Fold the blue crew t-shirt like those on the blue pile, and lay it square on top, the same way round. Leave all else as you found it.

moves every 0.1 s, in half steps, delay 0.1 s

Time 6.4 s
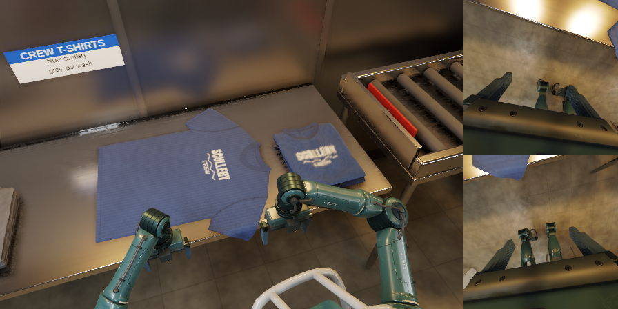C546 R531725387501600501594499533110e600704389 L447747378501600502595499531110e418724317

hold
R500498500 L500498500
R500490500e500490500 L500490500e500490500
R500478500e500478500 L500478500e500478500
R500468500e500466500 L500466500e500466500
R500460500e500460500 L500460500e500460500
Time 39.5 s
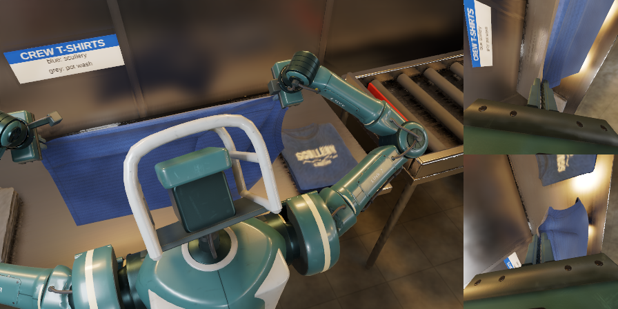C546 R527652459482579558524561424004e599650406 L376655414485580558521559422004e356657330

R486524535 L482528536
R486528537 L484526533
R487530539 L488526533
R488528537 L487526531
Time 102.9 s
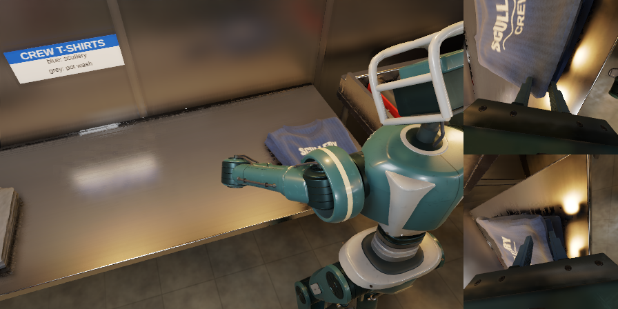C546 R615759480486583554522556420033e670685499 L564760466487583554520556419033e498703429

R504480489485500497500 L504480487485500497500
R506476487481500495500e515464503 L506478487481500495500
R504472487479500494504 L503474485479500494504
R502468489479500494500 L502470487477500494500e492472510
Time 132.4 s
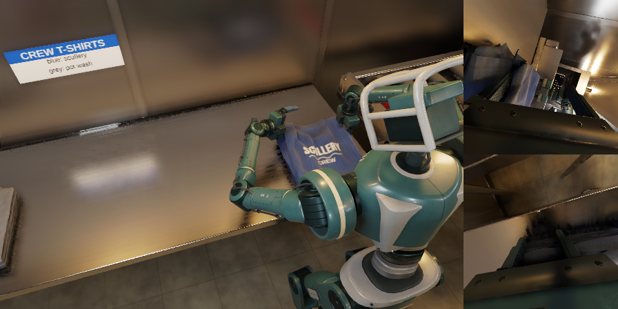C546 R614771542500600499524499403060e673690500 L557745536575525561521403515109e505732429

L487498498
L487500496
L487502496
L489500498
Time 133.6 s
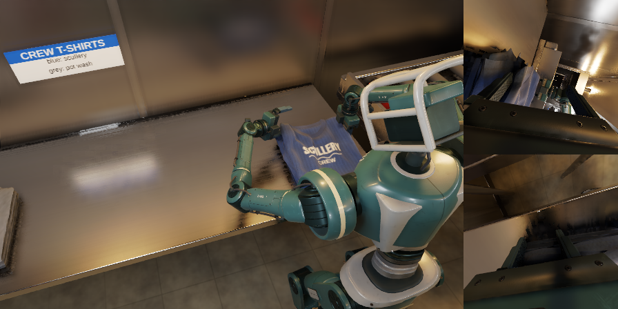C546 R614771542500600499524499403060e673690500 L550744535575525561520403514108e503732427

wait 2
L496502499
R504502499 L489502498
R506502499 L486502499
R508500499 L485502497
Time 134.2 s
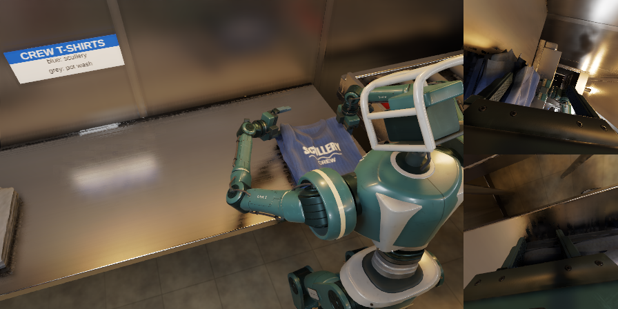C546 R614771541500600499524499403060e673690500 L549744534575525561520403514108e503732427

R508500501 L485502495
R509498502 L485502495
R509496504 L485502495
R509496504 L485500495e489492494
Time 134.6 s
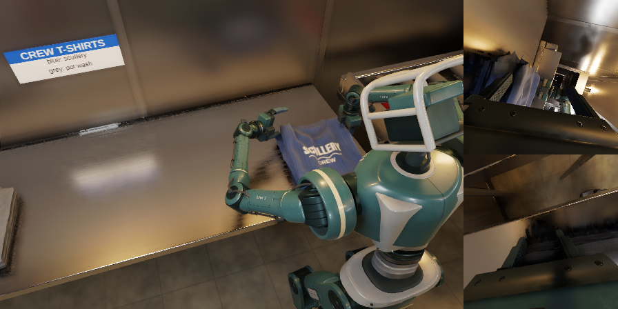C546 R616770542501600499524499403060e674690500 L546745533575525561521403514108e502732426

R511498504 L485498495
R513498504 L483498495
R513498504 L483500495
R513498504 L483502495
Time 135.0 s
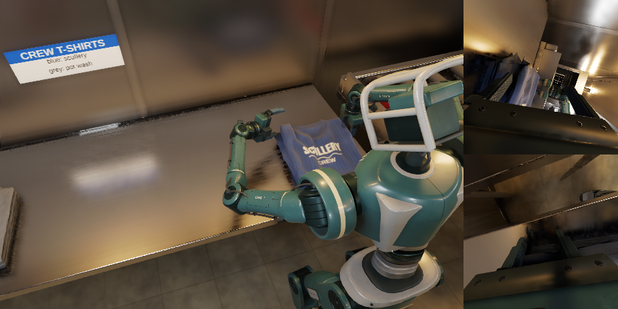C546 R618770542501600499524499403060e676690500 L542744532575525561520403514108e500730425

R513498504 L485502497
R513498504 L485500497
R513498504 L485498495
R513498502 L485498495
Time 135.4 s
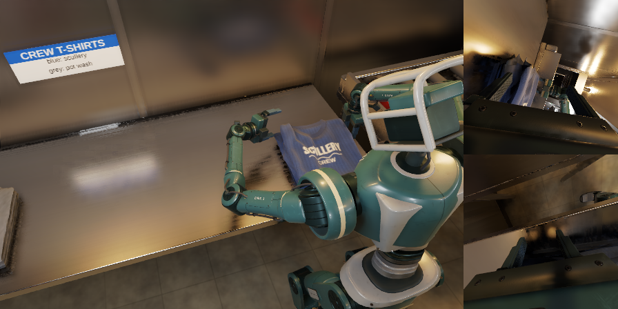C546 R621770543501600499524499403060e678689499 L539744531575525561520403514108e499730424

R511496502 L483498495
R511496502 L483498495
R508496501 L482496493
R508494501 L484496493
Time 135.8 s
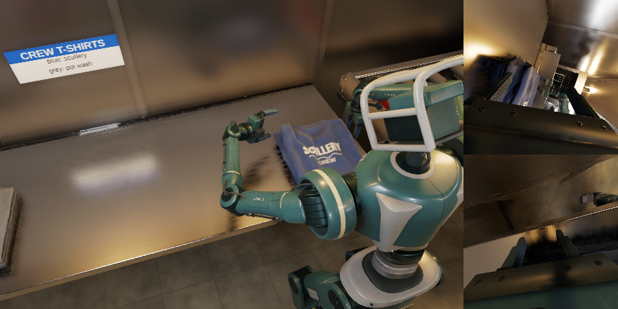C546 R623769544501600499524499403060e680689499 L535744530575525561520403514108e498730423

R508492501 L486494492
R508492501 L486494492
R506494501 L487496494
R505494503 L491496494
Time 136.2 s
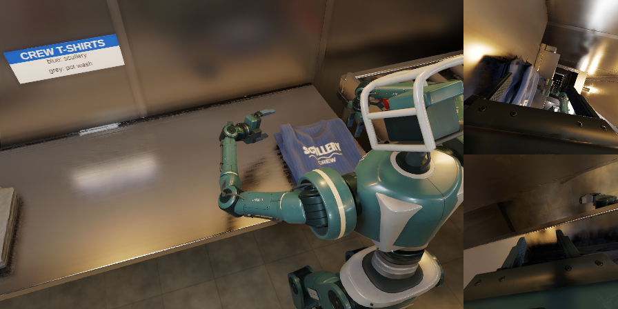C546 R625767544501600499524499403060e681688498 L532743529575525561520403514108e497729421

L495498497
hold
R502500500
hold
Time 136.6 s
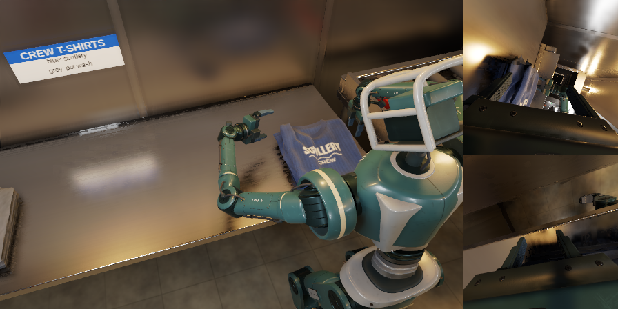C546 R625767544501600499524499403060e682688498 L531742528575525561520403514108e496729421

R500498500500500500503 L502498500
R502486500 L504488497496500503500
R504468497500500500505 L503476493495500507500
R508450497 L504460489492502512500
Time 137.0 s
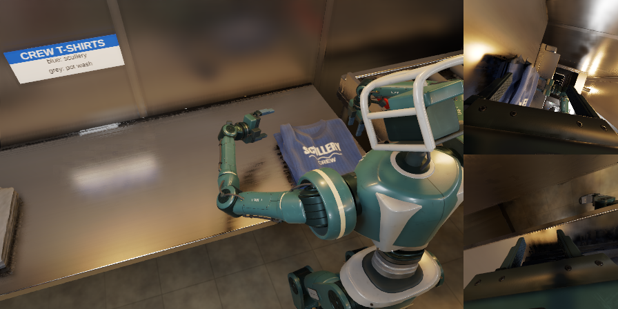C546 R626765544501600499524499403067e682687498 L532741528575527560522404516108e496728421

R509438494500498500507 L507448484488502514500
R513428492 L512440479487502517500
R512426486500500500506 L518438474485502519500
R509430484 L518440474485504519500
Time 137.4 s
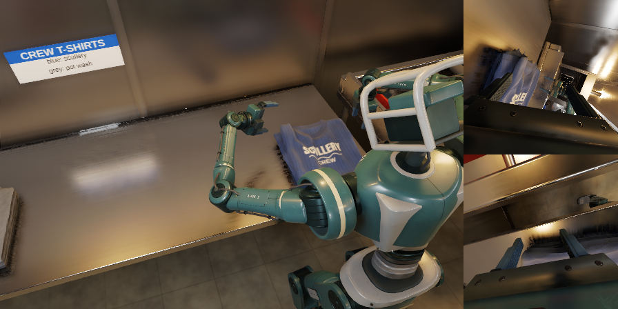C546 R628751542500600499525499403079e687682496 L534729524572540557532408523108e490721420

R505434485498500500505 L520444476486504521500e481442510
R506442487 L522458476486504521500
R506450487500500500503 L522466474488504523500
R507456484 L523476471488508523500
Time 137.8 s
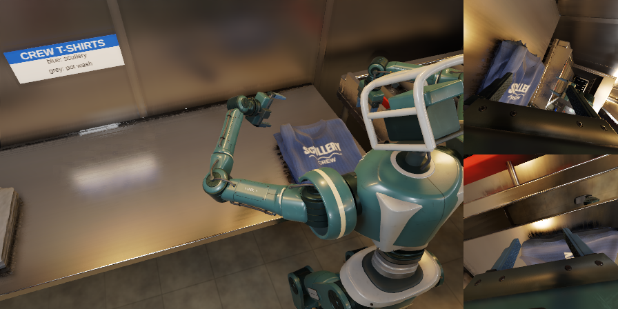C546 R629737539500600499525499403089e691676494 L538719519566556550547417532108e486709421

R505458483e512478490 L525480469490510524500
R507458484e510476490 L529482468491510526500
R509458484502500500505 L533482470491508526500
R509462484 L537482469491508526500
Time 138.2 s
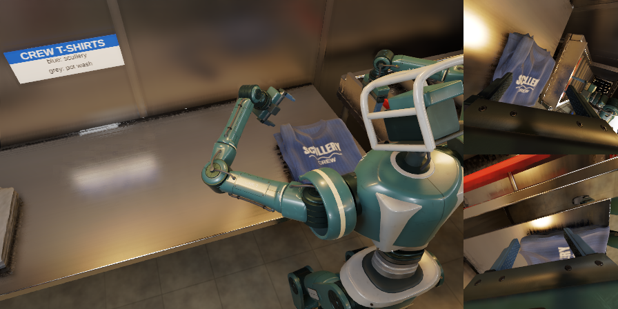C546 R631728536500600500525499403093e694672492 L543714512557571541563430534108e486702424

R505466483502500500503 L537484469491510526500
R505468483 L537484469491510526500
R505466483 L541484466493510526500
R505466483500500502500 L544486463491510526500
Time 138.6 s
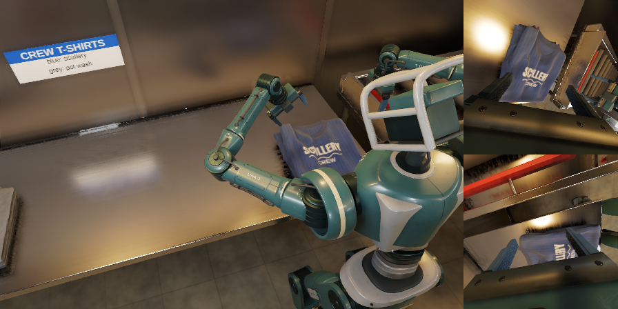C546 R632721532500600501525501403097e697669490 L551711505544584533577446533108e488695430

R505470483500500502505 L544486463490508524500
R507472484502500500500 L548486463490508524500
R507476484 L550488462491510526500e531458535
R507478482 L554492460491510526500
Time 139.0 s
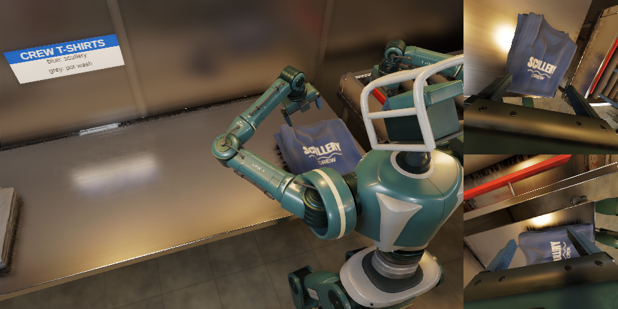C546 R633714529500600502525502403102e699667488 L561708497529592525588464531108e493688437

R507482482500500502505 L556494459491508526500
R507484482 L558494459491510526500
R507486480502500500500 L559494459491510526500
R505490481 L558494459492508524500e556444530
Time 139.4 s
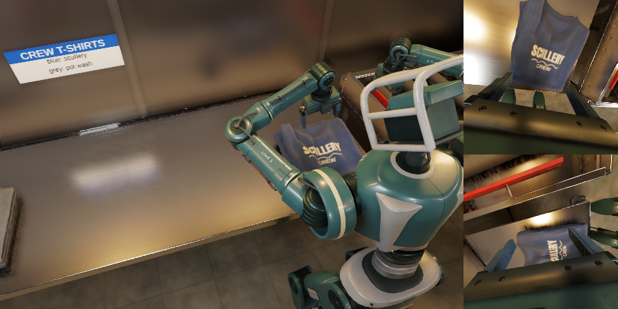C546 R635710525499600503525503403107e702666486 L573706489512598517595484526108e503679446

R505496483500500500503 L554492462493508520500e555432520
R508498486500500500500 L543494470495506515500e545446514
R506500491 L531500480494504511500
L514502489
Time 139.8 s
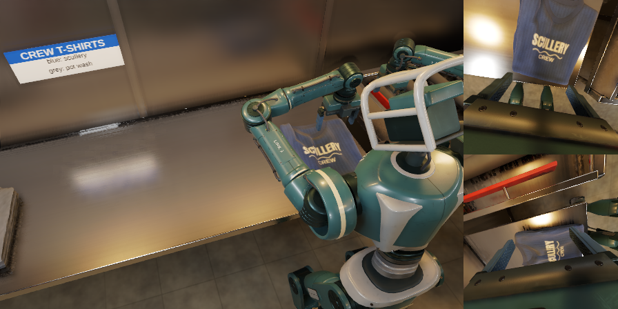C546 R636709521499600504525504403110e704666484 L583705481499599512598499522108e514667451

R500500498 L504500497
hold
hold
L496504511502500500500
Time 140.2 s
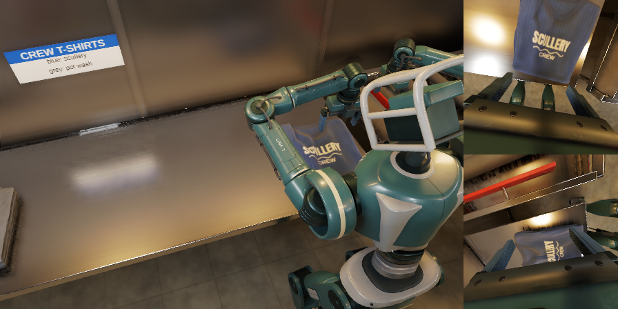C546 R636709521500600504525504403110e704666484 L584705480497599511598500521108e517666452

L490508522502500502491
L486514533504500501500
L485520541506500501487
L482524548508500501500
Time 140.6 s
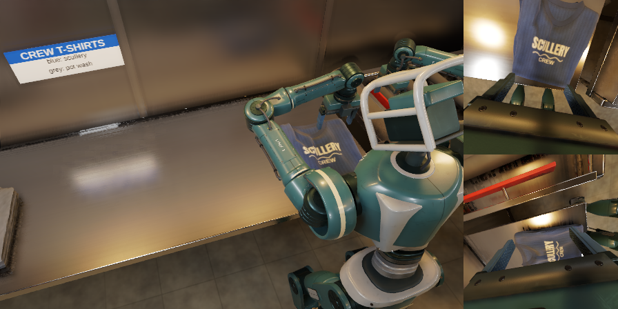C546 R636709521499600504525504403110e704666484 L582708486497599514598500521095e516667452

L483524550508502501491
L485526552509502502500
L487528549509500502491
L486530547509500502500
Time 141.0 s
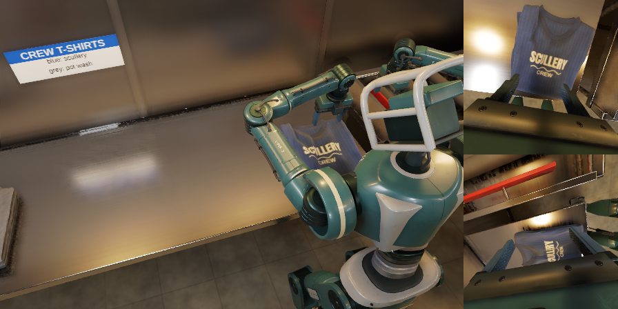C546 R636709521500600504525504403110e704666484 L579713497496598519598500521078e516671453

L482532548508500501491
L482534548508500501500
L484534546509500502492e500512502
L486534543509502502500e500512502
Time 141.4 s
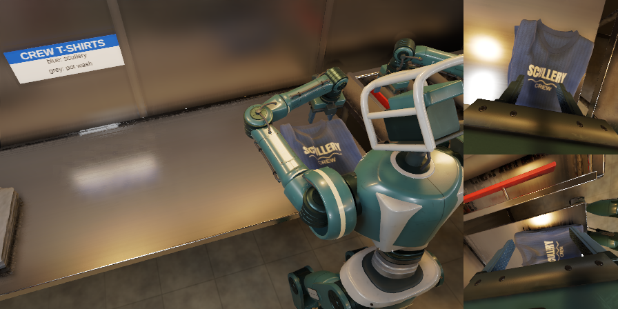C546 R636709521500600504525504403110e704666484 L576720507495597525598500521061e516675454

L483532542508502501491e498512500
L485536541508500501500e500516502
L485538541509500502491e503520504
L487538541509500502500
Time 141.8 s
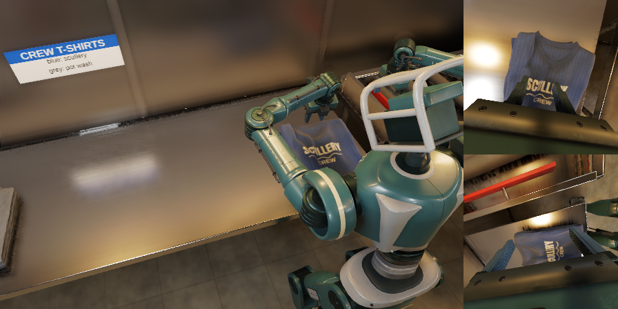C546 R636709521500600504525504403110e704666484 L572728516494595530598500520044e516678455

L485536537509500502491
L486538537508500501500
L491538538510502500493
L490542536509502502500
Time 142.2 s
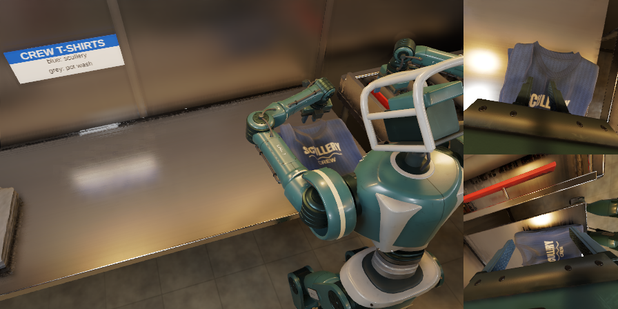C546 R636709521500600504525504403110e704666484 L569736524493593536598500520027e517682456

L488542535509500502493
L488544535508500501500
L490544534508500501493
L492546532509500502500
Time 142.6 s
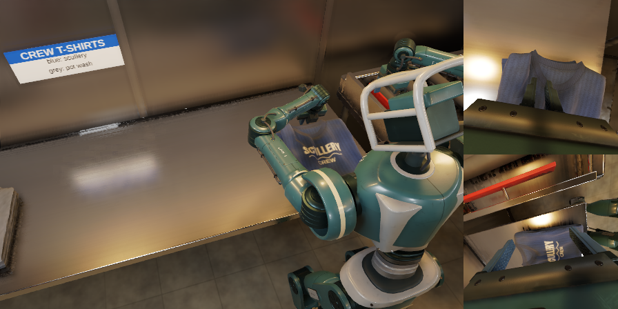C546 R636709521500600504525504403110e704666484 L567745532492591541598500519013e519688457

L493546528509500502500
L492544522508500501500e506520501
L493540518506500501500e509516502
L494532509
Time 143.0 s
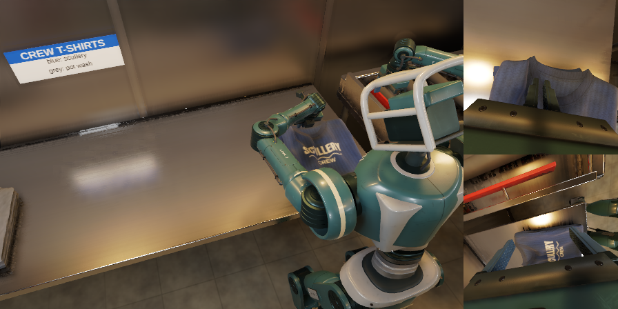C546 R636709521499600504525504403110e704666484 L565755537491588546598500519011e521693457

L494524501502500500503
R500500500 L496510499
L498504498500500500495
L500500500
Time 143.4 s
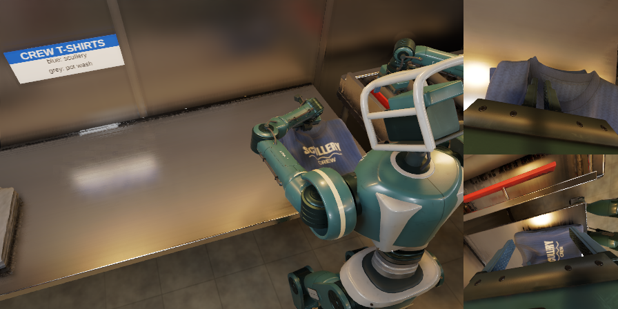C546 R636709521500600504525504403110e704666484 L564759538491587548598500519013e522696457

hold
hold
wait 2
L498500498
L493500497
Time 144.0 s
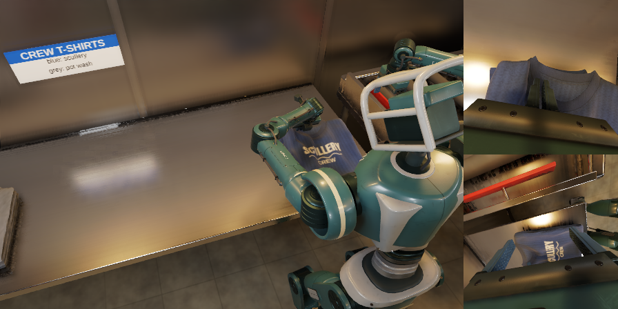C546 R636710521500600504525504403110e704666484 L564759538491588547598500519007e522696457

L489500498
L487500498
L489502498
L489502498
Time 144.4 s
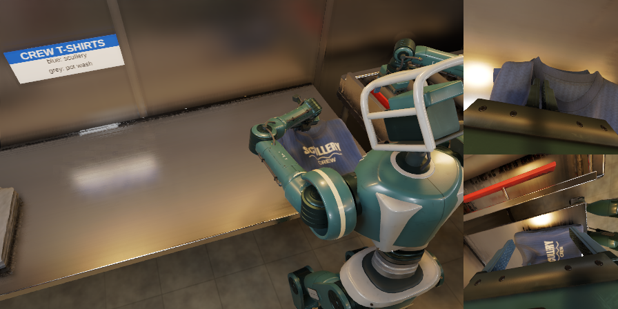C546 R636710521499600504525504403110e704666484 L562759537491588547598500519007e520696457

L491502498
L491500498
L491500498
L491500498
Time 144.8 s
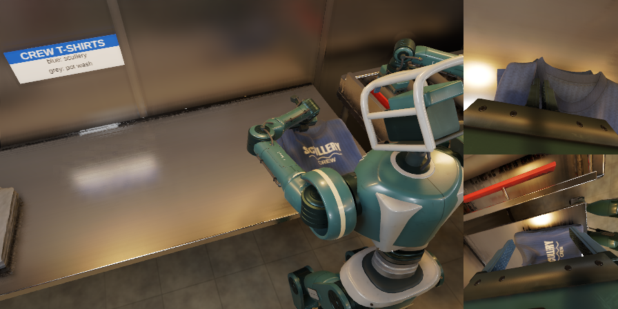C546 R636710521499600504525504403110e704666484 L560759537491588547598500519007e518696456

L489500498
L489500498
L489500498
L491500498
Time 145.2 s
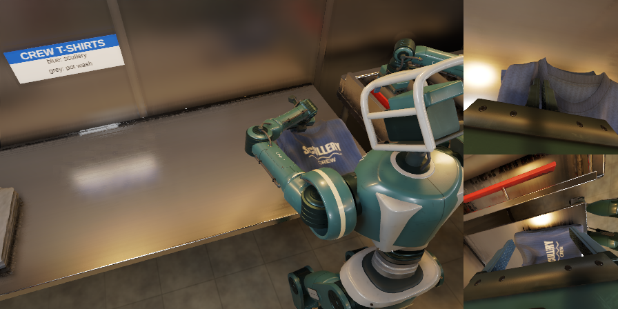C546 R636710521499600504525504403110e704666484 L558759536491588547598500519006e517696455

L489500498
L489500498
L491500498
L493500497
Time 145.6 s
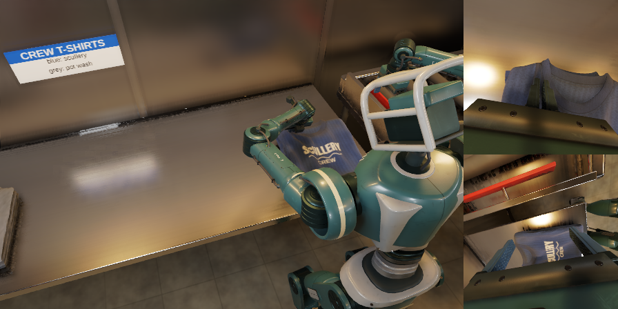C546 R636710521499600504525504403110e704666484 L556759536491588547598500519006e515696454

L491500498
L489500498
L489502498
L491502498
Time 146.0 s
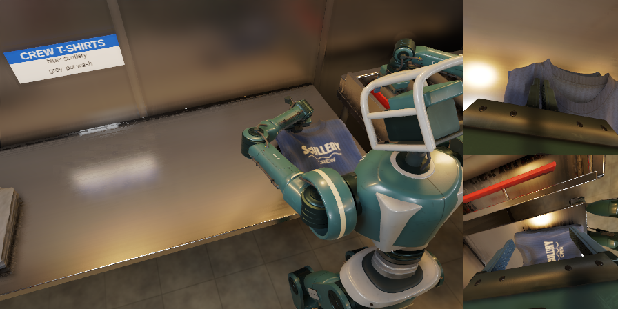C546 R636710521499600504525504403110e704666484 L554759535491588547598500519006e514696453

L492500499
hold
L496500501
hold
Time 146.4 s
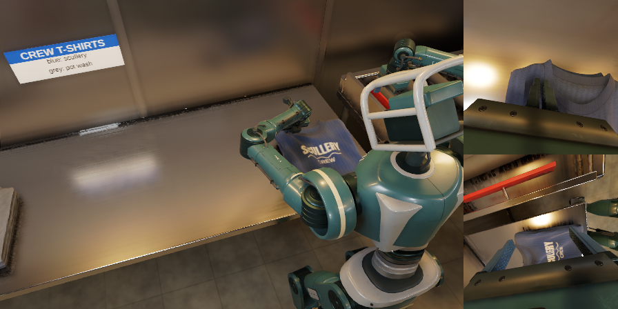C546 R636710521500600504525504403110e704666484 L553759535491588547598500519006e513696453

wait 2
L500498500
L502490498
R502500498 L502478498
R503500495 L502466500e498474502
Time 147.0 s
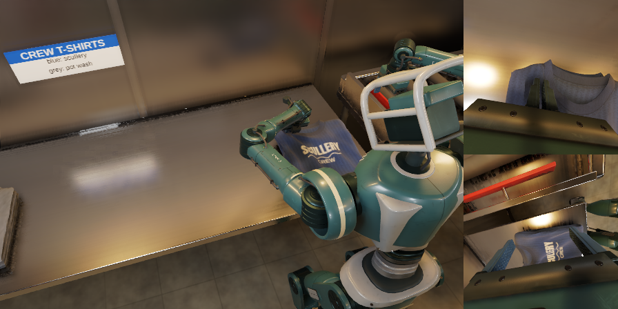C546 R636710521500600504525504403110e704666484 L553758535491588547598500519006e512696453

R503502493 L502456500500500500503
R503502493 L504448499
R502500491 L504444497498500500511
R504500489 L507446493496500499500
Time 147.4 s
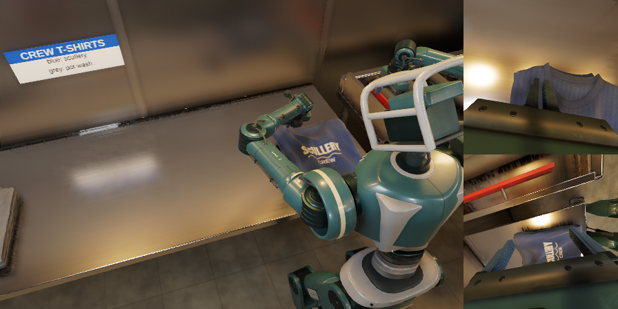C546 R637710520499600504525504403110e705666483 L553750535491588547598500519009e511690453

R504500487 L512448486496500499512
R504498489 L516450479494500499500
R506498487 L519450472494500499513
R508498486 L522454465494500499500
